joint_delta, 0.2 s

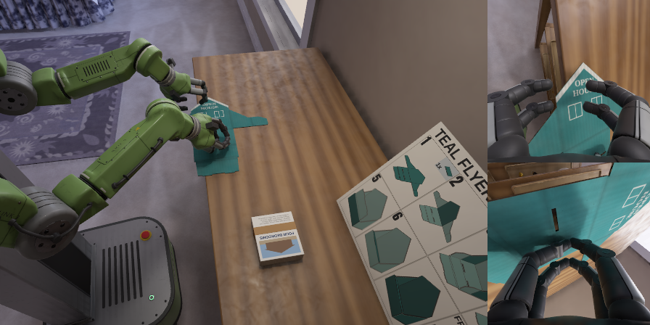R joints -39 -6 12 92 156 66 126, 486 103 764, 56 34 -75, 9 88 47, 0, tips 18 -2 144, 18 8 147, -18 6 147, -18 -5 147. L joints 9 -37 39 95 149 79 -42, 441 291 765, 47 22 -86, 88 -25 42, 44, tips 18 31 131, 18 -30 130, -18 -31 130, -18 30 130. Torso joints 694. Base. Camera 369 -500 1406, 19 60 -78, 96 -28 1

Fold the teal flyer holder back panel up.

R498503496493499495504500t501508496i500480490m500482490r500518490 L501508487487507479510501t500501501i500500500m500500500r500500500
